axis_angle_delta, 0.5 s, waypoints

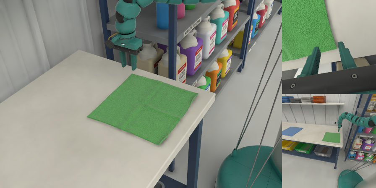R 690 -143 71, 1 1 -100, 71 -70 0, 38. Camera 831 920 769, -13 -77 -62, -98 21 -5

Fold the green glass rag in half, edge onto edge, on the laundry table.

position: 0.2 -2.3 0.0; rotation: -0.42 0.27 0.87 0.6
